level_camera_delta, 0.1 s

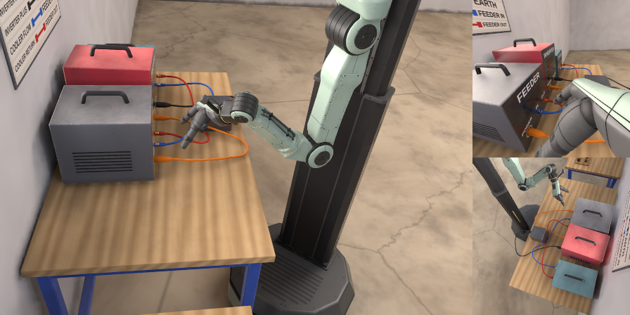R -106 725 1054, -63 77 -8, -13 0 99, 82, tips 20 -13 147, 20 124 149, 8 52 89, -13 48 80. Base. Camera 1725, 5 61 79, 100 -8 0

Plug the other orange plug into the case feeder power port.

R500480500500500500499t500501501i500501500m500500499r500500500 B500500500
